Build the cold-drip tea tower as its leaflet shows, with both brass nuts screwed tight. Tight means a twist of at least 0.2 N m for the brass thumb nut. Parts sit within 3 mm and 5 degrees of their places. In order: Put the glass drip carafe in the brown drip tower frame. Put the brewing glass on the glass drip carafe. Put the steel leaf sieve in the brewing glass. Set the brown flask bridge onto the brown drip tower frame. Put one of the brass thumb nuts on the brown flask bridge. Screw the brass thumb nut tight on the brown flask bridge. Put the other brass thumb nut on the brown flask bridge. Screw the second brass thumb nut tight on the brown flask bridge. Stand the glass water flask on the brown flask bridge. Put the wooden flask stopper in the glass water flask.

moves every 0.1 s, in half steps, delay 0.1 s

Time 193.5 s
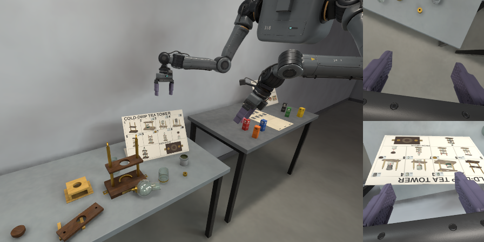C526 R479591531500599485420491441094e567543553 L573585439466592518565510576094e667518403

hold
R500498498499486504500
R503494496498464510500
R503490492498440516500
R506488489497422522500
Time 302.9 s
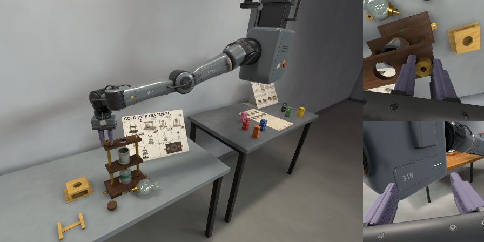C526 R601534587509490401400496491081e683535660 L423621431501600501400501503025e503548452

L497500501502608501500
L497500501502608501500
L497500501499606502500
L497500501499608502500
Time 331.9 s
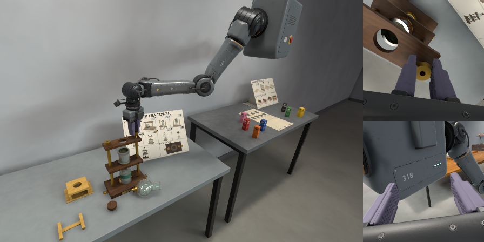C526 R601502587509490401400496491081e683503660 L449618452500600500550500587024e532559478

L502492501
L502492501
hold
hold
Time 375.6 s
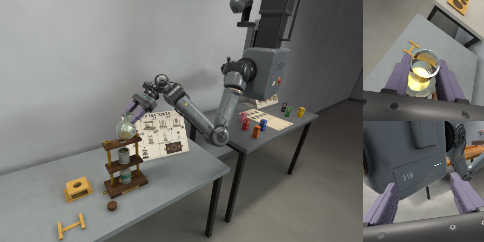C526 R601558587509490401400496491081e683559660 L448585425439559447424478562041e548612447

L469490538488532485500
L467494539490532488500
L466500541490532488500
L466508541490532488500
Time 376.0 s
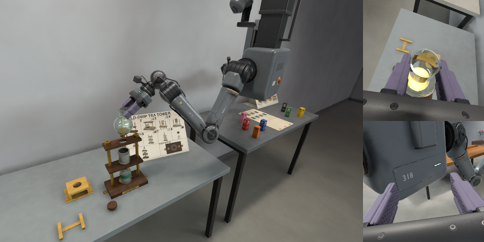C526 R601558587509490401400496491081e683559660 L442583433434561456438490578041e540613456

L469514540491530488500
L479526529495522492500
L488534515497512497500
L497524503498506499500
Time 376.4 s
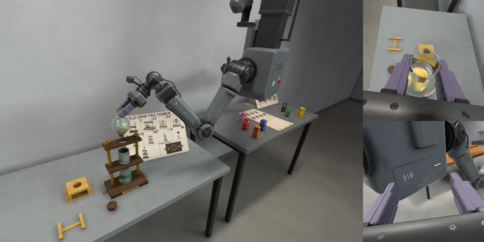C526 R601558588509490401400496491081e683559660 L436589440431564465455499589041e537615465

L500508500
hold
hold
hold
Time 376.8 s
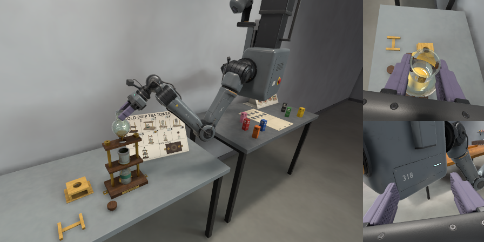C526 R601558587509490401400496491081e683559660 L436590440431564466456500590041e537615465

hold
L500516500
L498534499499500497500
L500540500
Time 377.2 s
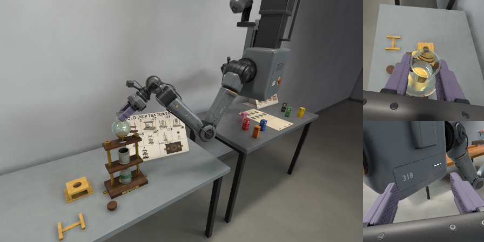C526 R601558587509490401400496491081e683559660 L436594440432565466456500590041e540615462

L500536500
L500528500
L500518500
L500508500
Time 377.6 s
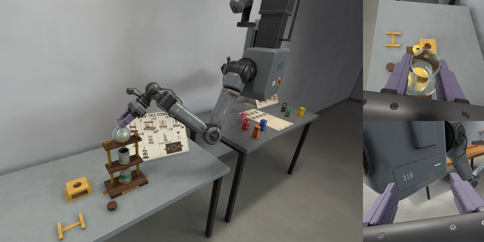C526 R601558587509490401400496491081e683559660 L436601440432565466456501590041e545616457

L500502500
hold
hold
L500502500500500500512
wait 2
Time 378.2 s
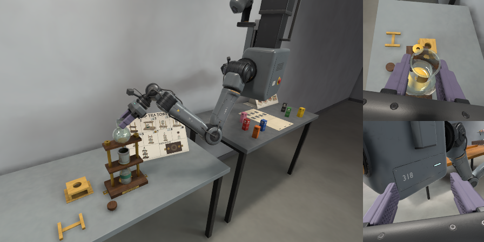C526 R601558587509490401400496491081e683559660 L436601440432565466456500590041e545616457

L500502500
hold
hold
hold
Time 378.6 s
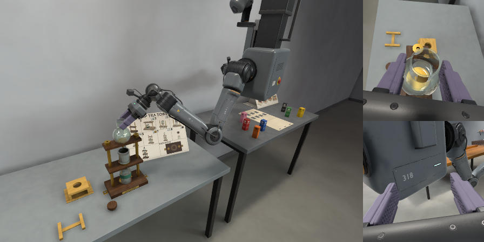C526 R601558587509490401400496491081e683559660 L436601440432565466456500590053e546616457

hold
L514482507500500500503
L529464515500500500505
L536454519
L541454517499500497507e484510556
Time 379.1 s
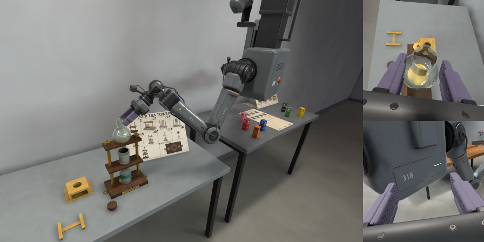C526 R601558587509490401400496491081e683559660 L441594443432564466456500590058e543618466

L552476498491500490500e504508529
L562506476481500482500e525510501
L564536453474500478500e547510470
L560558441474500473500
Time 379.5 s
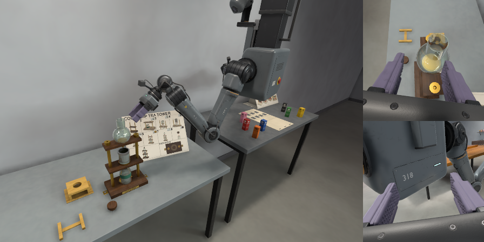C526 R601558587509490401400496491081e683559660 L452593440437567460457513589060e545620469

L547570436479500475500
L529578438487502483500
L510582442498502493500
L491584448510502502500
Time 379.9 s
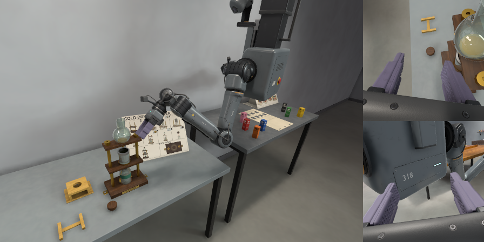C526 R601558587509490401400496491081e683559660 L461609426447570451461532587060e559620458

L473584456520502509500
L461584462527500514500
L455584465530500517500e504502501
L454584468527500518500e497504508
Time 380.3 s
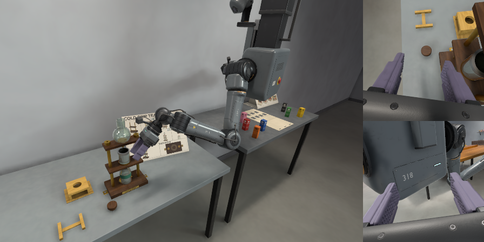C526 R601558587509490401400496491081e683559660 L453631415441573465460511591060e567619451

L455586471521502518500e498500499
L459586472515502516500e499496491
L466590477505502515500e504494489
L469592480495502515500e505496491
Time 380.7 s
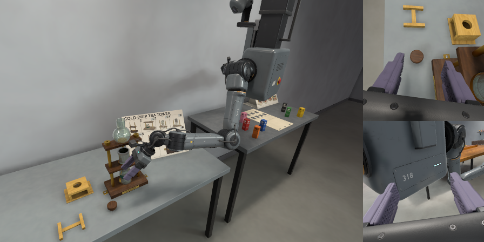C526 R601558587509490401400496491081e683559660 L444650409432569474460496592060e567618450

L475592482489502513500
L476588485488502510500e487488483
L477570487e478488485
L480548491497500503500
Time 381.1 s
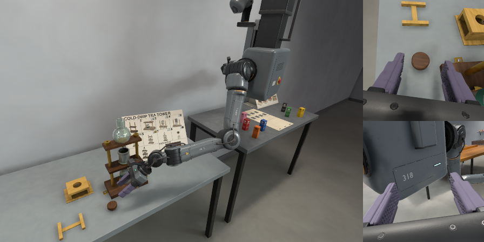C526 R601558587509490401400496491081e683559660 L439669405428562470462500592060e564616446

L487524500
hold
hold
hold
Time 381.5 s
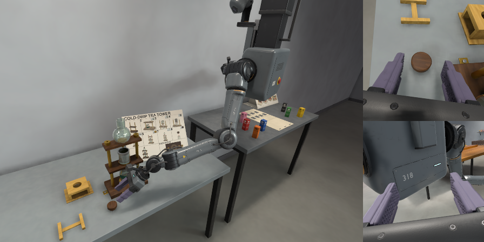C526 R601558587509490401400496491081e683559660 L438672405427561470462500592060e562616447

L489516496
L477534492
L470544489e448482492
L466548488e439476493
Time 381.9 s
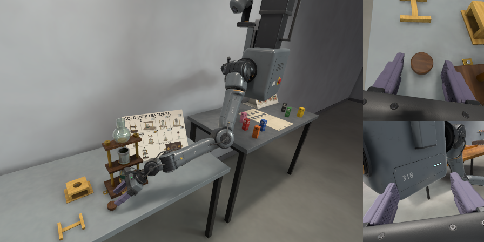C526 R601558587509490401400496491081e683559660 L434679403427561470462500592060e554614446

L473542486
L480532491500500500460
L491520497500500500460
L496510501500500500460
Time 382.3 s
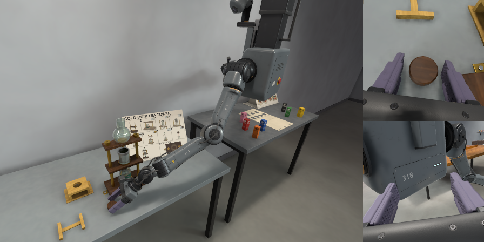C526 R601558587509490401400496491081e683559660 L429686401427561470462500592054e544610447

L498504499501500498460
L498500499501500498460
L500500500500500500490
L502500501500500500490
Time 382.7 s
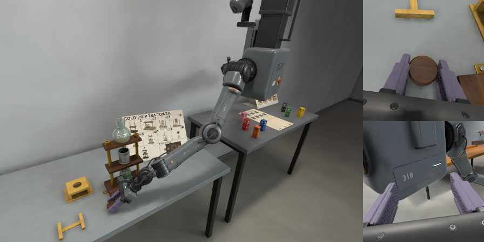C526 R601558587509490401400496491081e683559660 L429687401427562470462500592042e543610447

L502502501500500500490
hold
hold
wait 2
L500476500
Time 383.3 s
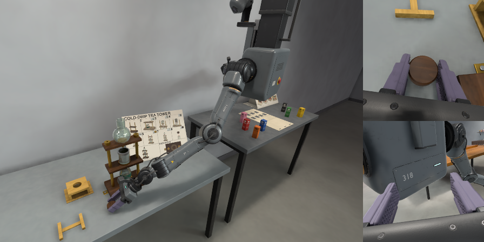C526 R601558587509490401400496491081e683559660 L429687401427561470462500592042e543610447

L500446500
L499418496497500501500e544506480
L498404495497500503500e543504482
L498396495494500504500e540500478
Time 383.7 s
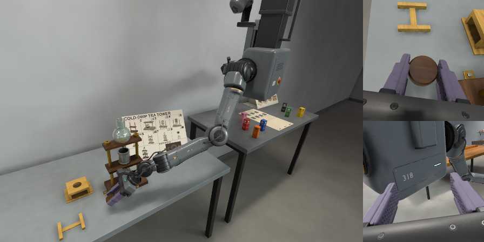C526 R601558587509490401400496491081e683559660 L429670401427561469462501592042e552611443

L497392490491500507500e533496478
L499392491491500507500e526492480
L500392494489500507500e522490480
L501392498486498503500e516490478
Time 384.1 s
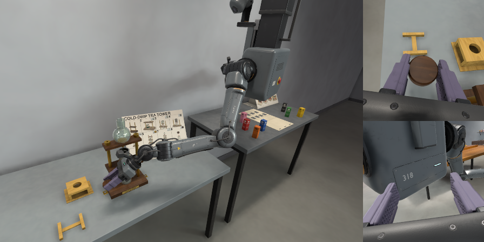C526 R601558587509490401400496491081e683559660 L429646399424554465461506592042e559609438

L502394505485498501500e513488477
L505394510482498498500e506484477
L507396515479498492500e503478475
L510398521478498490500e495476473
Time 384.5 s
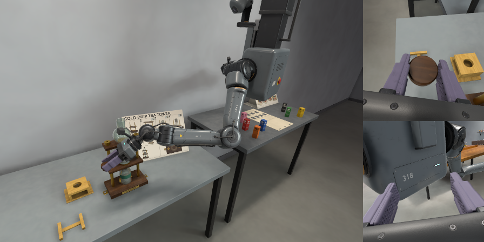C526 R601558587509490401400496491081e683559660 L430625401425551457460517590042e561607434

L511396523478498490500e489474472
L511398528479498488500e482474479
L511402534483496489500e472478488
L511408545491496490500
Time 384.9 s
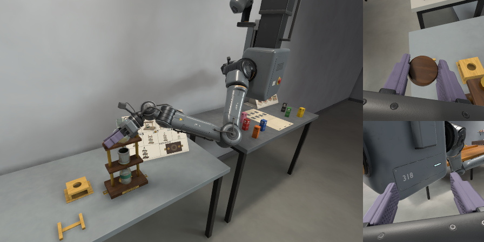C526 R601558587509490401400496491081e683559660 L433602406430549448461535585042e558602429

L509414557498498493500
L505430574513498498500
L504450589530498505500
L501476603545498510500
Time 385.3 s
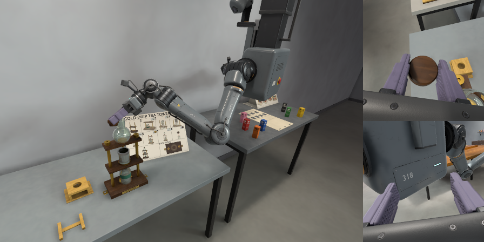C526 R601558587510490401400496491081e683559660 L435584423432554451460528587042e544608443

L497498603553498513500
L495520573539500510500
L497532537518500504500
L500524511506500500500
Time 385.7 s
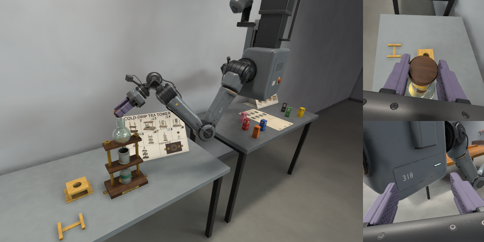C526 R601558588510490401400496491081e683559660 L435587439428561467458500591042e539615464

hold
hold
hold
L500506500
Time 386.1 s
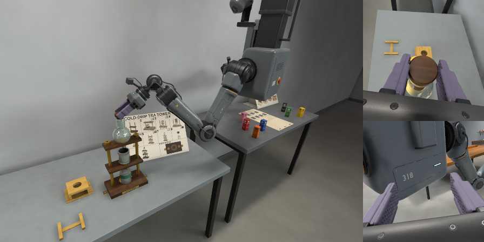C526 R601558587509490401400496491081e683559660 L435588440428562468458500591042e539616465

L499512502
L499520502499500502500
L502522501
L503518499
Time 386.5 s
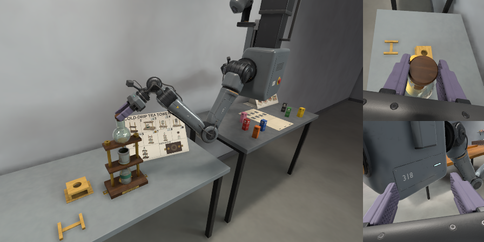C526 R601558587509490401400496491081e683559660 L435592440428561467458500591042e542616462

L500510500
L497504501
hold
hold
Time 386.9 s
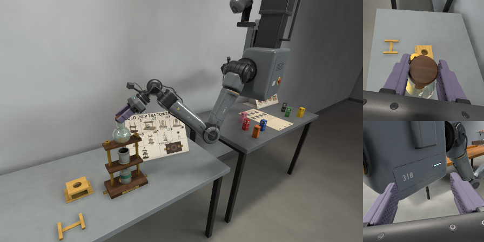C526 R601558587509490401400496491081e683559660 L435593440428561467458500591042e543617461

L500502500500500500516
hold
hold
hold
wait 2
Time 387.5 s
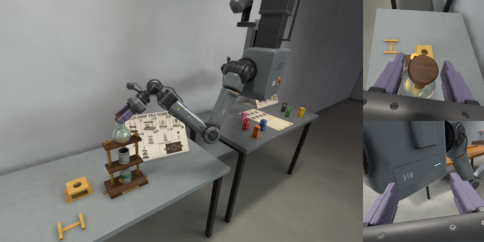C526 R601558587509490401400496491081e683559660 L435593440428561467458500591058e544617461

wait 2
L516482508
L533464514
L542454519e490506533
L544450518499500504511e496506528
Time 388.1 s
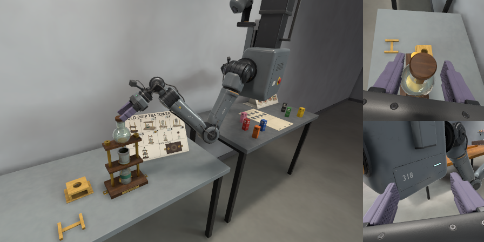C526 R601558587509490401400496491081e683559660 L440588442428561467458500591058e542618467

L540456502495502526500
L536466483493506549524
L532480469491508559500
L529486462488510562515e666508437
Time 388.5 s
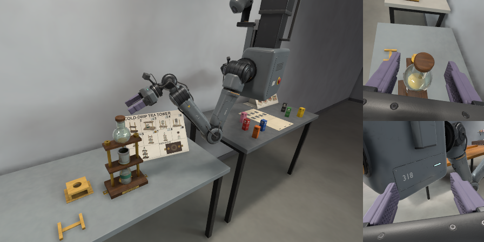C526 R601558587510490401400496491081e683559660 L448579441414540468462493592083e560623467

L539494440483512551500e655492442
L553508424480514531500
L560524422479514499500
L564536423479514469500
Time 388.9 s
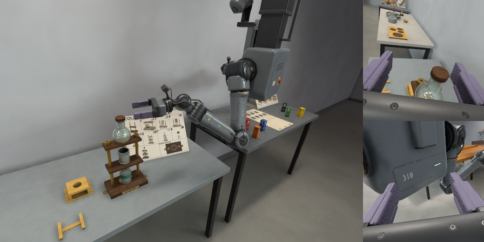C526 R601558588509490401400496491081e683559660 L458580428404510474473495596093e589619453

L562542435489518454500
L558548453504522448500
L544542480514518456500
L528532499517512470500
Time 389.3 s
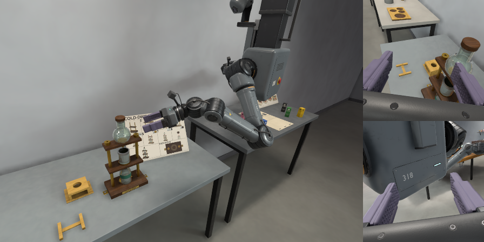C526 R601558587509490401400496491081e683559660 L471589415409540486488506599093e599598427

L513518505512506485500
L504506501505502493500
hold
hold
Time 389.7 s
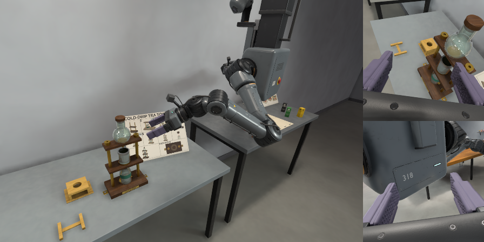C526 R601558587509490401400496491081e683559660 L474592416414550493492500600093e598594424

hold
hold
hold
hold
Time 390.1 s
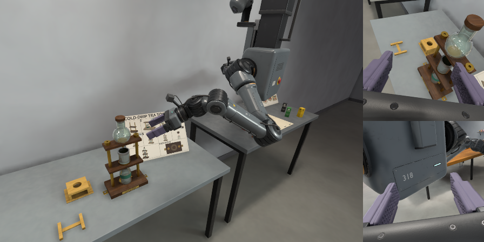C526 R601558587509490401400496491081e683559660 L474592416414550493492500600093e598594424

hold
hold
hold
hold
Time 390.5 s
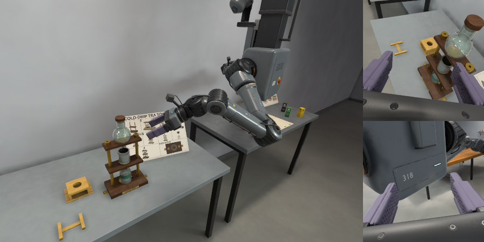C526 R601558587509490401400496491081e683559660 L474592416414550493492500600093e598594424

hold
hold
hold
hold
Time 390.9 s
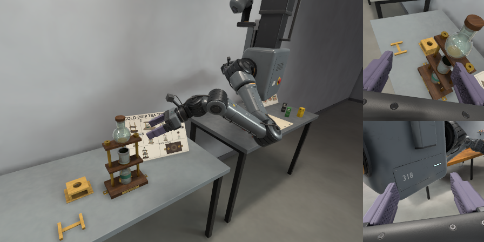C526 R601558587509490401400496491081e683559660 L474592416414550493492500600093e598594424

done
